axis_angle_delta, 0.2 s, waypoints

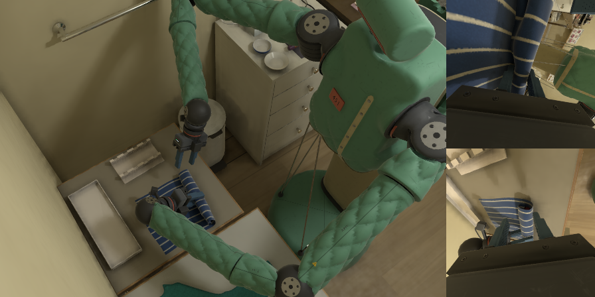R 594 -260 884, 42 21 -88, -90 0 -43, 50. L 616 -140 830, -85 0 -53, -53 0 85, 28. Base. Camera 908 455 2224, -29 -44 -85, -84 55 0

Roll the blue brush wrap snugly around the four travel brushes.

right position: 0.1 2.3 -0.5; rotation: -0.87 -0.25 -0.43 4.7
left position: 0.0 0.0 0.0; rotation: -0.74 0.64 0.23 0.1; gripper: 2.7
base: 0.0 0.0 0.0
